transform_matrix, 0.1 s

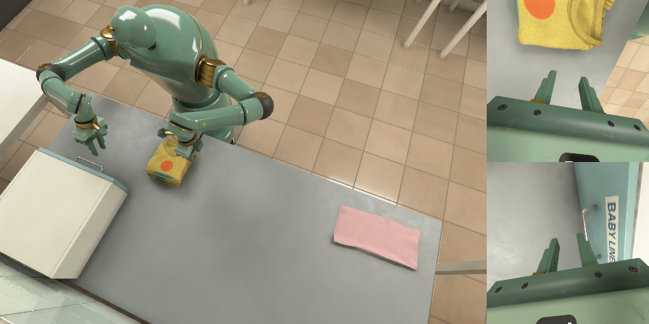R 637 -34 106, 36 5 -93, 93 0 36, 31. L 521 326 134, -1 -1 -100, -100 1 1, 40. Base. Camera 838 676 1060, -35 -17 -92, -39 92 -2
right matrix: -0.016 0.934 0.358 0.637 0.999 -0.003 0.054 -0.034 0.051 0.358 -0.932 0.106; gripper: 0.031
left matrix: -0.011 -1.000 -0.006 0.521 -1.000 0.011 -0.007 0.326 0.007 0.006 -1.000 0.134; gripper: 0.040
base: 0.000 0.000 0.000

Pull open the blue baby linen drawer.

right matrix: -0.018 0.921 0.390 0.651 0.999 0.003 0.038 -0.046 0.034 0.390 -0.920 0.107; gripper: 0.028
left matrix: -0.011 -1.000 -0.007 0.521 -1.000 0.011 -0.007 0.326 0.007 0.007 -1.000 0.134
